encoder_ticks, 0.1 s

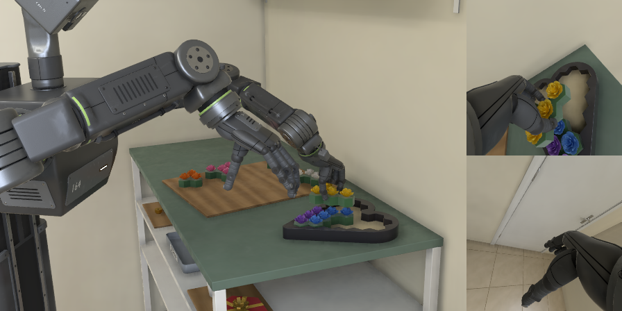R joints 114 57 -92 112 -102 81 -124, 524 -218 308, 0 0 -100, 100 0 0, 81, tips 13 -10 103, 18 89 104, 3 89 105, -11 90 102, -24 88 86. L joints 95 51 -108 95 55 -80 102, 585 323 101, 0 -1 -100, -64 -77 1, 18, tips 13 -18 104, 12 -60 105, 5 -38 52, -9 -36 47, -19 -35 42. Torso joints 681. Base. Camera 699 -1039 603, -24 93 -28, 97 24 -4
3340,2698,1005,3322,890,2967,635,81,13,-10,103,18,89,104,3,89,105,-11,90,102,-24,88,86,3127,2626,821,3128,2669,1132,3205,18,13,-18,104,12,-60,105,5,-38,52,-9,-36,47,-19,-35,42,681,0,0,2048

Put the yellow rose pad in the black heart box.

3346,2696,1007,3317,896,2971,632,81,13,-10,103,18,89,104,3,89,105,-11,90,102,-24,88,86,3161,2518,750,3011,2742,1120,3293,3,15,-37,99,16,-42,100,5,-38,52,-9,-36,46,-18,-35,42,677,0,0,2048
